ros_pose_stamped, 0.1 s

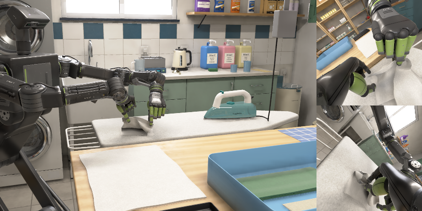R 526 95 70, 15 33 -93, -51 83 21, 0, tips 14 38 125, 17 51 125, 7 45 63, -10 43 56, -22 42 51. L 611 146 52, -5 -21 -98, -56 81 -15, 19, tips 15 -23 124, 15 -71 125, 7 -43 74, -10 -40 66, -21 -39 60. Camera 1248 -1046 462, -44 87 -24, 89 45 1
right_pose: {position: {x: 0.5257, y: 0.0953, z: 0.0705}, orientation: {x: -0.253, y: 0.950, z: 0.140, w: 0.117}}
right_gripper: {position: 0.0000}
right_thumb: {thumb_x: 0.0142, thumb_y: 0.0376, thumb_z: 0.1250}
right_index: {index_x: 0.0172, index_y: 0.0506, index_z: 0.1254}
right_middle: {middle_x: 0.0067, middle_y: 0.0449, middle_z: 0.0626}
right_ring: {ring_x: -0.0100, ring_y: 0.0431, ring_z: 0.0559}
right_little: {little_x: -0.0216, little_y: 0.0418, little_z: 0.0510}
left_pose: {position: {x: 0.6111, y: 0.1464, z: 0.0516}, orientation: {x: 0.290, y: -0.951, z: 0.093, w: 0.053}}
left_gripper: {position: 0.0192}
left_thumb: {thumb_x: 0.0148, thumb_y: -0.0228, thumb_z: 0.1241}
left_index: {index_x: 0.0153, index_y: -0.0708, index_z: 0.1254}
left_middle: {middle_x: 0.0066, middle_y: -0.0432, middle_z: 0.0745}
left_ring: {ring_x: -0.0097, ring_y: -0.0401, ring_z: 0.0659}
left_little: {little_x: -0.0214, little_y: -0.0393, little_z: 0.0597}

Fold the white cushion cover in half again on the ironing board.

right_pose: {position: {x: 0.5256, y: 0.0954, z: 0.0704}, orientation: {x: -0.253, y: 0.950, z: 0.140, w: 0.117}}
right_thumb: {thumb_x: 0.0172, thumb_y: 0.0614, thumb_z: 0.1160}
right_index: {index_x: 0.0206, index_y: 0.0294, index_z: 0.1156}
right_middle: {middle_x: 0.0067, middle_y: 0.0447, middle_z: 0.0632}
right_ring: {ring_x: -0.0101, ring_y: 0.0428, ring_z: 0.0558}
right_little: {little_x: -0.0212, little_y: 0.0414, little_z: 0.0512}
left_pose: {position: {x: 0.6108, y: 0.1465, z: 0.0517}, orientation: {x: 0.290, y: -0.951, z: 0.093, w: 0.053}}
left_thumb: {thumb_x: 0.0149, thumb_y: -0.0227, thumb_z: 0.1240}
left_index: {index_x: 0.0150, index_y: -0.0712, index_z: 0.1253}
left_middle: {middle_x: 0.0065, middle_y: -0.0432, middle_z: 0.0745}
left_ring: {ring_x: -0.0097, ring_y: -0.0401, ring_z: 0.0654}
left_little: {little_x: -0.0213, little_y: -0.0387, little_z: 0.0589}
